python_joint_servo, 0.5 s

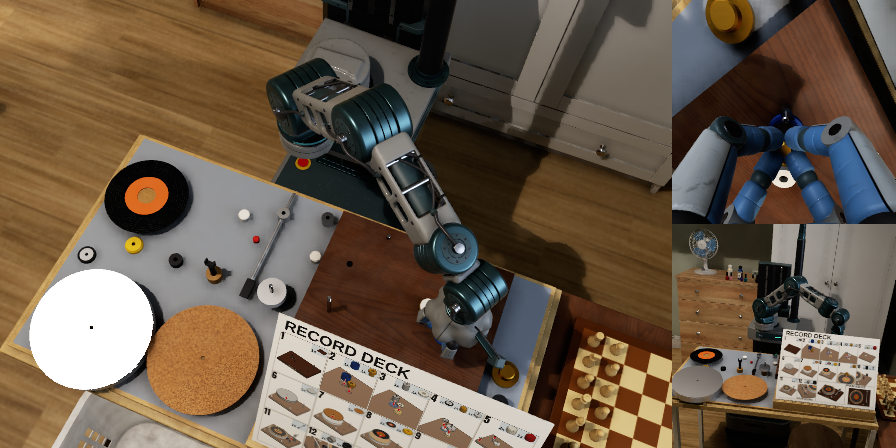R joints -4 -52 43 73 -10 68 143, 459 406 856, -10 -2 -100, 21 -98 0, 9, tips 0 -14 156, 14 0 156, 0 14 156, -14 0 156. Torso joints 529. Base. Camera 907 370 2053, -41 -18 -89, -42 91 1
arm.servo_j([-0.070, -0.901, 0.746, 1.279, -0.176, 1.186, 2.491])
arm.gripper.move(0.009)
arm.move_thumb(0.000, -0.014, 0.156)
arm.move_index(0.014, 0.000, 0.156)
arm.move_middle(0.000, 0.014, 0.156)
arm.move_ring(-0.014, 0.000, 0.156)
torso.move(0.529)
base.move(0.000, 0.000, 0.000)

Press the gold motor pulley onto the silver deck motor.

arm.servo_j([-0.051, -0.898, 0.800, 1.225, -0.246, 1.205, 2.538])
arm.gripper.move(0.000)
arm.move_thumb(0.000, 0.003, 0.146)
arm.move_index(-0.014, 0.000, 0.137)
arm.move_middle(0.000, -0.014, 0.137)
arm.move_ring(0.014, 0.000, 0.138)
